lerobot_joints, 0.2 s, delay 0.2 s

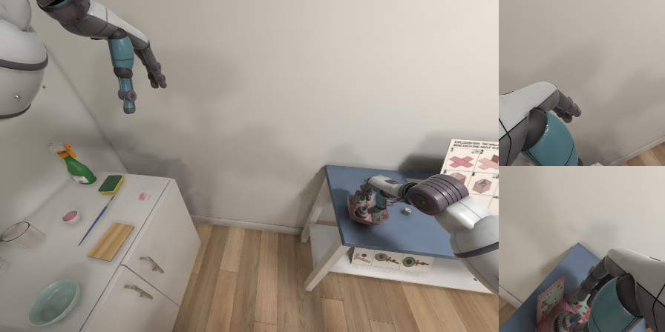R joints 26 59 -12 117 41 -64 28, 635 -408 83, 4 -2 -100, 100 6 4, 34, tips 22 31 153, 30 86 154, 6 86 154. L joints 86 54 -26 125 67 -113 47, 601 290 495, 0 0 -100, -100 0 0, 119, tips 21 14 152, 30 -130 154, 6 -130 154. Torso joints 495. Base. Camera 189 7 666, 72 6 -69, 9 -100 0
{"right_j1.pos": 25.9, "right_j2.pos": 58.7, "right_j3.pos": -11.8, "right_j4.pos": 116.6, "right_j5.pos": 40.5, "right_j6.pos": -63.7, "right_j7.pos": 28.0, "right_grip.pos": 29, "right_thumb_x.pos": 21.8, "right_thumb_y.pos": 31.0, "right_thumb_z.pos": 152.9, "right_index_x.pos": 29.8, "right_index_y.pos": 85.5, "right_index_z.pos": 154.0, "right_middle_x.pos": 5.9, "right_middle_y.pos": 85.9, "right_middle_z.pos": 154.0, "left_j1.pos": 85.9, "left_j2.pos": 54.0, "left_j3.pos": -25.8, "left_j4.pos": 124.7, "left_j5.pos": 66.7, "left_j6.pos": -112.7, "left_j7.pos": 46.6, "left_grip.pos": 100, "left_thumb_x.pos": 21.4, "left_thumb_y.pos": 13.5, "left_thumb_z.pos": 151.9, "left_index_x.pos": 29.9, "left_index_y.pos": -129.6, "left_index_z.pos": 153.6, "left_middle_x.pos": 5.8, "left_middle_y.pos": -130.1, "left_middle_z.pos": 154.5, "t1.pos": 494.8, "forward.pos": 0.0, "left.pos": 0.0, "turn_left.pos": 0.0}

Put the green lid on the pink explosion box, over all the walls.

{"right_j1.pos": 35.4, "right_j2.pos": 57.3, "right_j3.pos": -12.4, "right_j4.pos": 110.8, "right_j5.pos": 40.8, "right_j6.pos": -71.0, "right_j7.pos": 30.9, "right_grip.pos": 29, "right_thumb_x.pos": 21.8, "right_thumb_y.pos": 31.2, "right_thumb_z.pos": 152.9, "right_index_x.pos": 29.5, "right_index_y.pos": 86.1, "right_index_z.pos": 154.1, "right_middle_x.pos": 5.9, "right_middle_y.pos": 85.8, "right_middle_z.pos": 154.1, "left_j1.pos": 85.9, "left_j2.pos": 53.9, "left_j3.pos": -25.9, "left_j4.pos": 124.6, "left_j5.pos": 66.6, "left_j6.pos": -112.7, "left_j7.pos": 46.6, "left_grip.pos": 100, "left_thumb_x.pos": 21.4, "left_thumb_y.pos": 13.5, "left_thumb_z.pos": 151.9, "left_index_x.pos": 29.9, "left_index_y.pos": -129.6, "left_index_z.pos": 153.6, "left_middle_x.pos": 5.8, "left_middle_y.pos": -130.1, "left_middle_z.pos": 154.5, "t1.pos": 494.8, "forward.pos": 0.0, "left.pos": 0.1, "turn_left.pos": 0.0}
